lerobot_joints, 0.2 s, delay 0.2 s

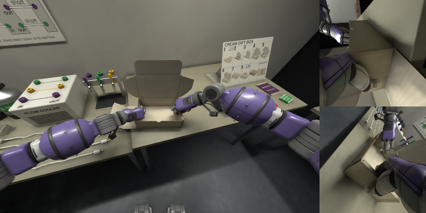R joints 76 46 -67 95 82 -51 -59, 516 -116 45, 31 -2 -95, 0 100 -2, 10, tips 14 41 125, 23 66 124, 6 66 124, -10 44 56. L joints 57 51 -65 107 11 -19 -24, 535 118 39, 84 5 -53, -5 100 0, 0, tips 11 -38 124, 23 -50 124, 6 -50 125, -10 -43 56. Torso joints 442. Base. Head 0 50. Camera 154 0 522, 65 0 -76, 0 -100 0
{"right_j1.pos": 76.0, "right_j2.pos": 46.1, "right_j3.pos": -66.6, "right_j4.pos": 95.3, "right_j5.pos": 82.2, "right_j6.pos": -50.8, "right_j7.pos": -58.9, "right_grip.pos": 11, "right_thumb_x.pos": 14.5, "right_thumb_y.pos": 40.6, "right_thumb_z.pos": 124.7, "right_index_x.pos": 22.8, "right_index_y.pos": 65.7, "right_index_z.pos": 124.2, "right_middle_x.pos": 6.3, "right_middle_y.pos": 65.8, "right_middle_z.pos": 123.8, "right_ring_x.pos": -10.4, "right_ring_y.pos": 44.4, "right_ring_z.pos": 56.2, "left_j1.pos": 57.4, "left_j2.pos": 51.4, "left_j3.pos": -65.4, "left_j4.pos": 107.2, "left_j5.pos": 10.7, "left_j6.pos": -18.9, "left_j7.pos": -24.3, "left_grip.pos": 0, "left_thumb_x.pos": 11.1, "left_thumb_y.pos": -38.4, "left_thumb_z.pos": 123.8, "left_index_x.pos": 22.6, "left_index_y.pos": -49.8, "left_index_z.pos": 123.9, "left_middle_x.pos": 5.9, "left_middle_y.pos": -50.0, "left_middle_z.pos": 124.8, "left_ring_x.pos": -10.1, "left_ring_y.pos": -43.3, "left_ring_z.pos": 56.2, "t1.pos": 441.5, "forward.pos": 0.0, "left.pos": 0.0, "turn_left.pos": 0.0, "pan.pos": -0.1, "tilt.pos": 49.9}

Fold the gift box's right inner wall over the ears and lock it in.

{"right_j1.pos": 75.1, "right_j2.pos": 44.4, "right_j3.pos": -67.4, "right_j4.pos": 91.8, "right_j5.pos": 83.0, "right_j6.pos": -51.1, "right_j7.pos": -60.4, "right_grip.pos": 30, "right_thumb_x.pos": 14.5, "right_thumb_y.pos": 25.8, "right_thumb_z.pos": 123.6, "right_index_x.pos": 22.8, "right_index_y.pos": 72.7, "right_index_z.pos": 125.2, "right_middle_x.pos": 6.3, "right_middle_y.pos": 73.1, "right_middle_z.pos": 124.7, "right_ring_x.pos": -10.3, "right_ring_y.pos": 42.1, "right_ring_z.pos": 62.2, "left_j1.pos": 56.9, "left_j2.pos": 50.3, "left_j3.pos": -65.4, "left_j4.pos": 104.7, "left_j5.pos": 10.0, "left_j6.pos": -17.1, "left_j7.pos": -24.7, "left_grip.pos": 0, "left_thumb_x.pos": 20.5, "left_thumb_y.pos": -79.0, "left_thumb_z.pos": 101.0, "left_index_x.pos": 19.3, "left_index_y.pos": -33.2, "left_index_z.pos": 115.7, "left_middle_x.pos": 4.4, "left_middle_y.pos": -31.5, "left_middle_z.pos": 113.2, "left_ring_x.pos": -10.0, "left_ring_y.pos": -42.5, "left_ring_z.pos": 56.7, "t1.pos": 440.1, "forward.pos": 0.0, "left.pos": 0.0, "turn_left.pos": 0.0, "pan.pos": 0.1, "tilt.pos": 49.9}
